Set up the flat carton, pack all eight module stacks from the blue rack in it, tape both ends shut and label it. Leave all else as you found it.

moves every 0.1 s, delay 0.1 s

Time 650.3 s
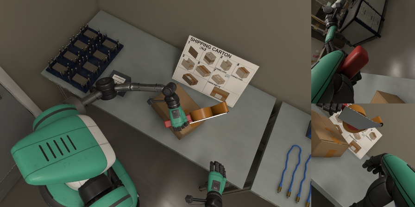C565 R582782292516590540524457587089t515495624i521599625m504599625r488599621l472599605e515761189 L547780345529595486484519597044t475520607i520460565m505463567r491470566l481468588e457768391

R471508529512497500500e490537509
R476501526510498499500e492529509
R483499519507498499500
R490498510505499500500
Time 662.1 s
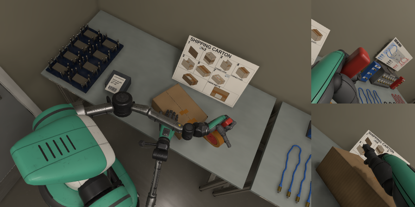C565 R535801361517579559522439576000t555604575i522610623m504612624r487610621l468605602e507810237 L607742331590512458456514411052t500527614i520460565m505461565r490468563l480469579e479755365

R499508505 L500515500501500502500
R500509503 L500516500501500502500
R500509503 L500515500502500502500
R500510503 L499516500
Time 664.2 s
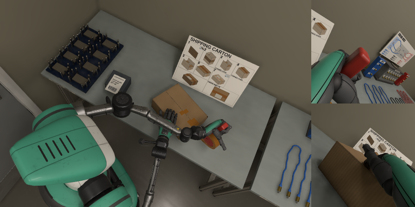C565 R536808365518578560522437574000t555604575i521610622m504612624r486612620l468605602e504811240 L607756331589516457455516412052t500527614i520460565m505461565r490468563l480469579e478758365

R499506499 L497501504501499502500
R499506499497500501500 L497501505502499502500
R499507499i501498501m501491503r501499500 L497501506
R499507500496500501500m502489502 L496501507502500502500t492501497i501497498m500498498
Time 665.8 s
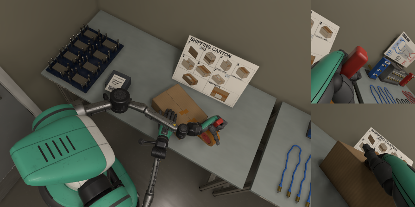C565 R535809365518578559522438575000t555604575i521612622m503614624r486610620l468605602e504811240 L604758336590519460457517411049t481524608i521459565m505461566r490468565l481468576e475759371

Rm503486503r503494501 L497502503505500504500t490497495l502500498
Ri502494502m504486503r503494502 L497503504505500504500t493499496i500499496m499499494e498502503
Ri502494502 L497503504505500504500
Rr502495503 L497504503505501504500
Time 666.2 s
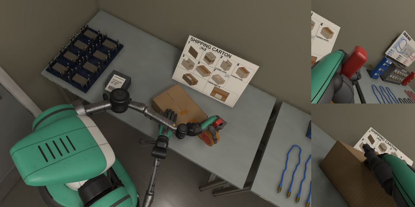C565 R535808365518578559522438575000t555604575i522612622m505614624r488610620l468605602e504811239 L603759337590521461457518412045t472521604i520459565m505462566r490468566l481468575e474760372

Rm501487503r500495503 L497503503505501504500
R499510499i498495502m499487503r498495503 L497502504505500504500
Ri497495502m498487503r496495502
Ri496495502m497486503r495495501
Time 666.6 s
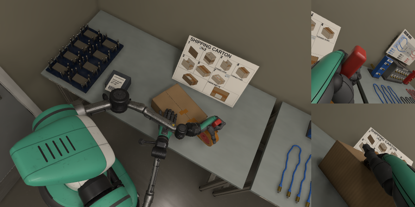C565 R535808365518578560522438575000t555604575i523612622m505614624r488610621l468605602e504811239 L602761337589523461457519412045t472521605i520459565m505462567r491468567l481468575e474761372

Ri496495502m497486503r495496500
Rr496498500
Ri500495502m500486503r498497500 L499501504
R502511498i502494502m502487503r501497500 L499502504505501505500
R502512498495501502500i504494503m504487503r505496501 L498504504506500506500
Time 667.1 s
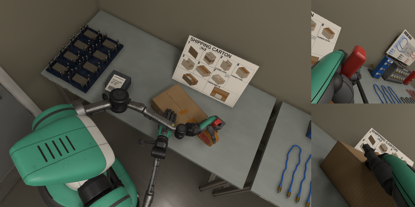C565 R535809365518578560521438575000t555604575i519612622m502614624r484610620l468605602e504811239 L602760337589523461457519412045t472521605i520459565m505462567r491468567l481468575e474761372

R502512498494501502500i505494503m505486503r507496501 L498505504507500506500
R501513498i505494503m504486503r507494502 L497505504507500506500t509504503i500498498m500498497
R500514498494501502500i502494503m502486503r505493503 L497505505507501506500i501498498l501500498
R499515498i499492503m499486503r501494503 L497504506507501506500l501500497
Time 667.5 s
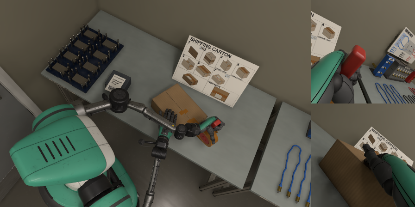C565 R536809364518579559522439576000t555604575i525613621m507615624r490611620l468605602e505811239 L602762337589526462457520412046t474522605i520459565m506462567r491468568l481468576e474761372

R498515499i495490504m496487503r497494504 L497504505507500505500t504502501i500498497
R499515499494500503500i492488504m493486503r493491504 Lt503501501m499499494
Ri492488504m493486503r493489504 Li498498496m498500494
Ri493487504m494486503r493491503
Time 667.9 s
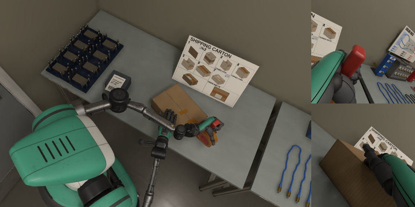C565 R535809364518579558522439576000t555604575i522613621m504616623r488613621l468605602e504811239 L601764337589528463457521412050t482525608i521459566m506462568r491469568l481467576e474762373

Ri496489504m497486503r496492502
Ri500490504m500487503r500494501 L500501506
Ri504491504m504487503r504496501 L500499506t493497498i501498497m500498496
Ri507489505m507487503r507495501 L500497506t490496498
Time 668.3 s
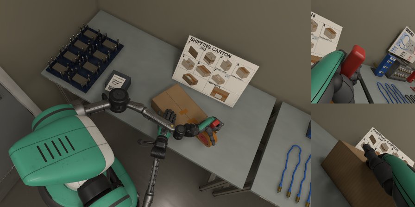C565 R534809364518579558521439576000t555604575i517614621m500616623r483612621l468605602e505811239 L601763337589527463457521412050t484526609i520459566m505463568r491469568l481467576e473762373

Ri507488505m507486503r508492502 L500493505t489495497l501500497
Ri506487505m506486503r506491502 L500491505t492497497i501499496m499499495
Ri502487505m503486503r502489503 L499491505506501505500t495503495i500499495m498499494
Ri498487505m498487503r497487504 L499491505t500504498l501500497
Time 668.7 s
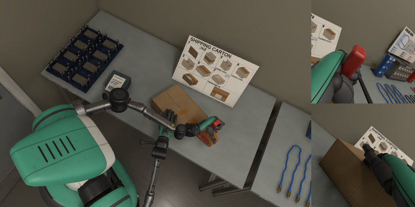C565 R536809364518579558522439576000t555604575i526614621m508617623r492612619l468605602e505811239 L601761337589527463457521412042t475518609i521459566m506463568r491469568l481467575e474761373

R498515500i494488505m493487503r493487504 L499491505
Ri492488504m493487503 L499490505
Ri492487504m493486503r494486504 L500491506
R502516499494501502500i494488504m494487503r495487504 L500491505
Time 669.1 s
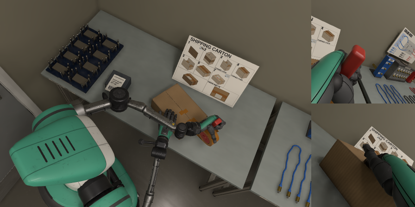C565 R535809364518579558522439576000t555604575i522613621m505616623r488612620l468605602e504811239 L601758337589528463456521412043t476520608i521460565m505463568r491469568l481467575e474759373

R503516498i497490504m497487503r497487503 L500492505
Ri501493503m501487503r501488503 L499492504e500486505
Ri505494503m505487503r505488503 L500492505
Ri507493503m507487503r507489503 L500493505
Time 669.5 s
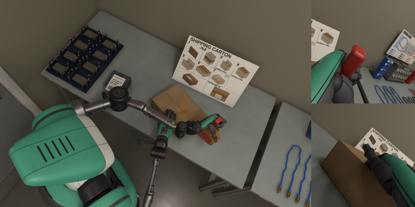C565 R534809364518579559521439576000t555604575i518612621m500614623r483610621l468605602e505811239 L601755337589527463457521412043t476520608i521460565m505463568r491469568l481467575e474757373

R502516498i507493503m507487503r508489503 L500493505
Ri505490504m506487503 L499494505
Ri501489504m502487503r501488503
Ri497489504m498487503r496487504
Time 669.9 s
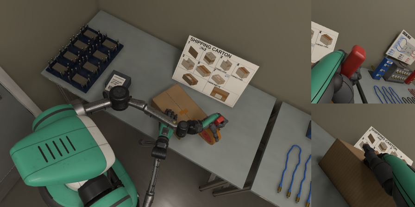C565 R536809364519579558522439576000t555604575i526614621m508616623r492611620l468605602e504811239 L602752337588528463456521412043t476520608i521460565m505463568r491469568l481467575e475756373

Ri493489504m493487503r493487504
Ri492492503m493487503r494486504
Ri492494502m493486503r494486504
Rm495486503r495486504 L499499504
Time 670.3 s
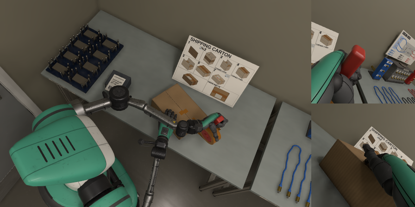C565 R535809364518579558522439576000t555604575i522613621m504616623r488611620l468605602e504811239 L601751337589528463457521412043t476520608i521460565m505463568r491469568l481467575e475756373

Ri497493503m498486503r498486504 L499497504505501504500
Ri502493503m502487503r501487504 L499494504504501503500
Ri506493504m505487503r505487503 L499493505503501503500
Ri507490505m507487503r507487503 L499493504502501503500
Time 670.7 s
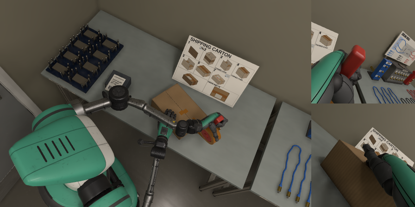C565 R534809364518579558521439576000t555604575i518613621m500615623r484611620l468605602e504811239 L601750337589526462457521412043t476520608i521460565m505463568r491469568l481467575e474756373

Ri506487505m507487503r507487503 L499493504502501502500
Ri505487505m506487503r505487503 L499493504502501501500e498492505
Ri502488505m502487503r501487503 L499492504501501501500t504505499i499498498m500498497
Ri498490504m498487503r497487504 L498491503501501501500t507507499i499497498m501498497l501500498
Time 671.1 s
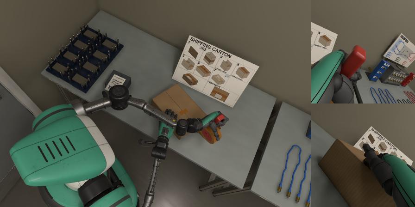C565 R536809364519579558522439576000t555604575i526612622m508615623r491610620l468605602e504811239 L601747337589523461456519412043t476520608i521460565m505463567r491469567l481467574e474755374

Ri494490504m494487503r493488504 L498491503501502501500t509507500i499497498
Ri492488504m493487503 L498491503501501501500t505504500m501498496l501500497
Ri492488504m493487503r494487503 L499492503500501501500t501501500i499498496m500499495
Rr496487503 L500493503500501501500t500499501i500499496m499499495
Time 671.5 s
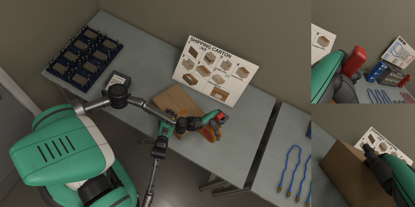C565 R535809364518579559522439576000t555604575i521612621m503615623r486611621l468605602e504811239 L600743338589520459456518412051t484527608i520459566m506462568r491468567l480467573e474755375

Ri498490504m498487503r498487503 L500493503500501501500
Ri502490504m502487503r502488503 L500493503500501500500
Ri506491504m506487503r506489503 L500493503
Ri507492504m507487503r508489503 L501494501t500499500i501498497m500497498l501500499
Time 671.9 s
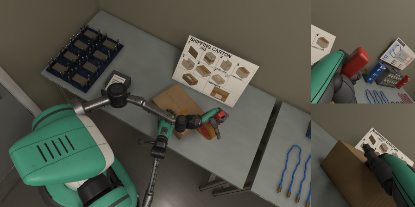C565 R534809364518579559521439576000t555604575i518612622m500614623r484609621l468605602e504811239 L599740339589518458455517412050t484525609i520459565m505462565r490468564l480467571e473754376

Ri507492503m507487503r508490503 L501496500500500501500t500499501i502498497m501497499
Ri505492503m505487503 L500498500l501499498
Ri502493503m502487503r501489503 Lt497498499i502499496m501497498e500497501
Ri497495502m498487503r497489503 Lt495502496
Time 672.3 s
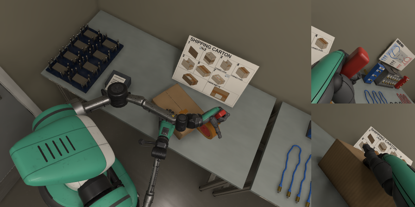C565 R536809364519579558522439576000t555604575i526612622m508615624r492610621l468605602e504811239 L599738339589518458455517412047t484522611i521459565m506461566r490468564l480467570e473754376

Ri493495502m494487503r493489503 Lt496505494i501499495m500498496l501500498
Ri492494502m493486503r493489503
Ri492494502m493486503r494489503
Ri495493503r496488503 L502501501
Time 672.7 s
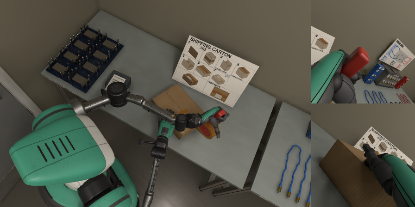C565 R535809364518579558522439576000t555604575i520613621m503615623r486611620l468605602e504812239 L599738339589518458455517412051t480526606i522460565m506461566r490468564l480466568e473753376

Ri498493503m499486503r499488503 L503502501500500501500
Ri503491504m503487503r502488503
Ri507488505m506487503r506487503
Ri507487505m507487503r508488503 L502500500
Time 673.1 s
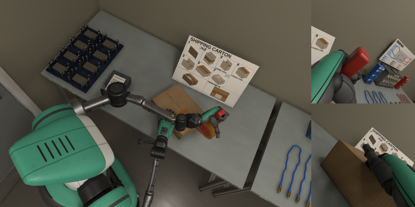C565 R534809364519579558521439576000t555604575i518613621m501615623r484610620l468605602e504811239 L599739339589518458455517412051t480527605i522460565m506461566r490468564l480466568e473753376

Ri506487505m507486503r507488503
Ri504487505 L500500501499500500500
Ri500487505m501487503r500489503 L499499503498500499500
Ri496487505m497487503r496489504 L499500506497500499500
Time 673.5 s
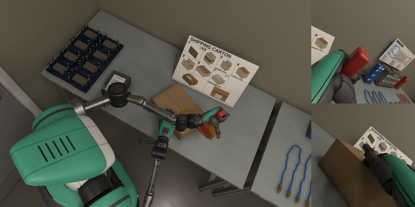C565 R536809364519579558522439576000t555604575i526612622m508615623r492610620l468605602e504811239 L600739339589517458455516412051t480527605i522460565m506461566r490468564l480466568e473754376

Ri493488504m493487503r493489504 L498500508497500498500
Ri492488504m493486503r493489504 L498502508496500498500e496504505
Ri493487504m493486503r494488503 L499504507496500499500
Rm496486503 L499505505497500500500
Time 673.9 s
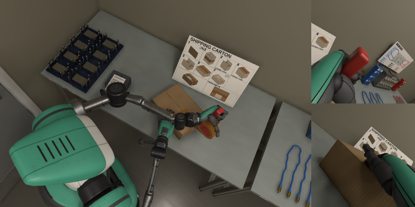C565 R535809364518579559522439576000t555604575i520612621m502615623r486611621l468605602e504812239 L598739341590512457456513411052t480527605i522460565m506461566r490468564l480466568e472756377

Ri499487505m500487503r500489503 L500506504498500500500
Ri504487505m504487503r504489503 L500506504498500500500t499496503i498497498m499497497l501500499
Ri507487505m507487503r507490502 L500507506497500501500t499495503i498497499l501499498
Ri506487505m507487503r508490502 L498508508496500500500t499495503
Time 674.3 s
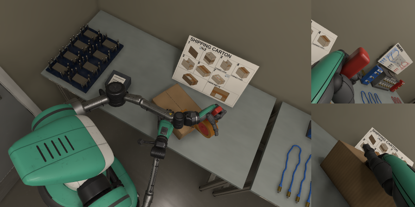C565 R534809364519579558521439576000t555604575i518612621m501614624r484610621l468605602e504811239 L597739343590509457456511411052t481527606i521460565m506461565r490467563l480466568e471757379

Ri506487505m507486503r507489502 L497507510t499495502
Rm504486503r504489503 L495506511i500498496m500498496
Ri500487505m500487503r500489503 L494504512496499498500t499499500i501499495m501498495l501499498e492506508
Ri496488504m496487503r495489504 L494504512
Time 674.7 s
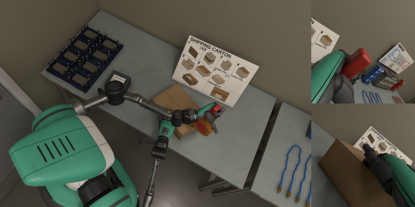C565 R536809364519579558522439576000t555604575i525612622m508615624r492610620l468605602e504811239 L596740345589510456455510411047t480521609i520458566m505460566r490467563l479465567e469758381

Ri493488504m493487503r493488504 L494505512496500498500
Ri492487504m493486503r494488504 L494506512t501503499i501499498m500499499
Ri493489504m494486503r494487503 L494506512496500498500i501499496m500498498l501499499
Rr497488503 L495506513t502503500m500497498l501499498
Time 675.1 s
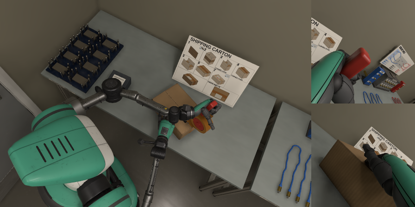C565 R535809364518579558522439576000t555604575i520612621m502615624r486610621l468605602e504811239 L592739350590508457456509411047t479521609i520459566m506461565r490467563l479465565e466759385

Ri500489504m501487503r500489503 L494506514t502502499i500499495m500498497e490517506
Ri505489504m505487503r504489503 L494506515497500498500t501504498
Ri507491504m507487503r508489502 L494506514496500498500t500506496i499499495m500498496e490524502
Ri507493503m507487503r508489502 L494506514
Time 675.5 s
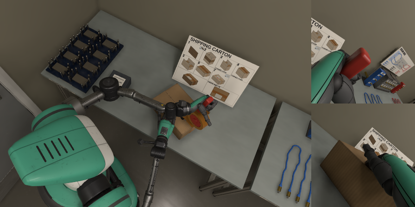C565 R534809364519579558521439576000t555604575i519611622m501614624r484610621l468605602e504811239 L588739354590507456456508411048t483523610i521459565m505460565r490467563l479464564e462762388

Ri507494503m507486503r507489502 L492506514
Ri504495502m504486503r503489503 L493506514497499497500
Ri501496502m500486503r499489503 L494506511
Ri496496502m495487503r494490504 L497507508
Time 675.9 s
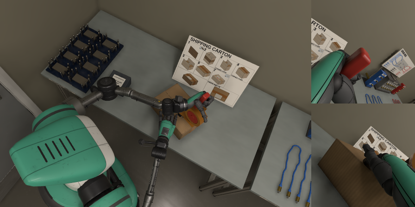C565 R536809364519579558523439576000t555604575i526612622m509615624r492610620l468605602e504812239 L585739359590506456456508411052t482526607i520459565m505461565r490467563l479464564e458766391

Ri493496501m493486503r493489504
Ri492493502m493486503r493489504 L502507503
Ri493489504m494486503r494487504
Ri497494503m497486503r497487503
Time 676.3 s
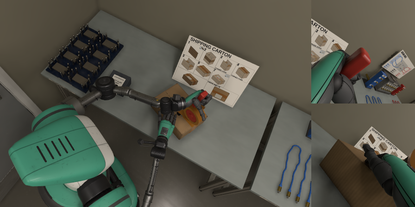C565 R534809364519579558522439576000t555604575i519614621m502616623r485611620l468605602e504812239 L583739360590506457456508410052t482527607i520459565m505461565r490467563l479464564e457766391

Ri501495503m501487503r501488503 L503507504
Ri506492504m505487503r505488503 L501506507496500498500
Ri507490504m507487503r508487503 L498505511
Ri507491504m507486503r508487503 L496504514497500497500
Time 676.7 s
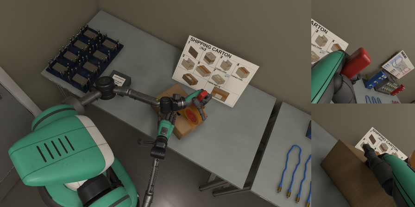C565 R534809364519579558521439576000t555604575i519614621m502616623r485611620l468605602e504812239 L583738361590505457456507410052t482527607i520459565m505460565r490467563l479464564e457767392

Ri506490504m506486503r506487503 L495504516497500497500
Ri504492503m503486503r502487503 L494503515497501497500e489514501
Ri500491504m499487503r498487504 L493503516497501497500
Ri495492503m495487503r493487504 L493504517
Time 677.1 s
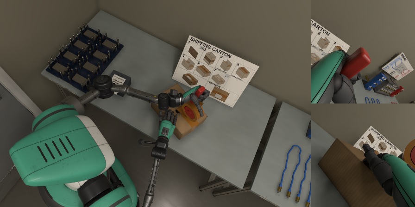C565 R536809364519579558523439576000t555604575i526613621m509615623r492611620l468605602e504811239 L580738366590503456456507410052t482527607i520459565m505460565r490467563l479464564e453768394

Ri492495502m493487503 L492504519497500498500
Ri492494502m493486503r494487504 L491504519497500498500
Ri494494502m494486503r495486504 L491504519
Ri498493503m497486503r497487503 L491505518498500498500
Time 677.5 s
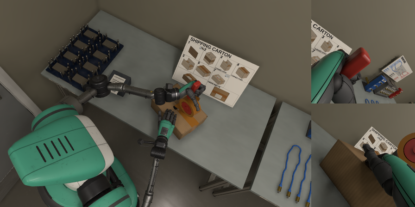C565 R535809364519579558522439576000t555604575i520614621m503615623r486611620l468605602e504811239 L577737372590501456456506410052t482527607i520459565m505460565r490467563l479464564e448770396

Ri502493503m501487503r501487503 L491505518e485506507
Ri507492504m505487503r505487503 L491505518497500498500
Ri507491504m507487503r508488503 L491504518e485503506
Ri507491504m507487503r508488503 L491504518497500499500
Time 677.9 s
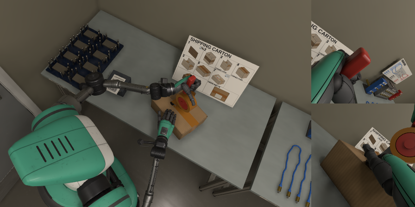C565 R534809364519579558521439576000t555604575i518613621m501615623r484610620l468605602e504811239 L572737378590499456456506410052t482526607i520459565m505460565r490467563l479464564e442771400

Ri506490504m506486503r506489503 L491504518497500498500
Ri503489504m503487503r502489503 L490503517e485504505
Ri499488504m499487503r498489504 L489503518497500498500
Ri495489504m494487503r493489504 L489503518
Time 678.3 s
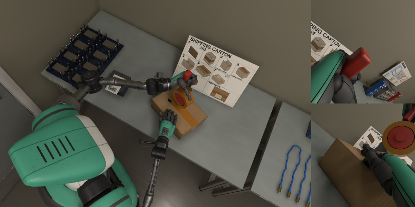C565 R536809364519579558523439576000t555604575i526613621m509615623r492611620l468605602e504811239 L567736385590496456456505410052t482526607i520459565m505460565r490467563l479464564e437770402

Ri492492503m493487503 L489503518497500498500e484502505
Ri492495502m493487503r494488504 L489503518
Ri494494502m494486503r495487503 L490504516498500499500
Ri497492503m497486503r497487503 L494504513498500499500
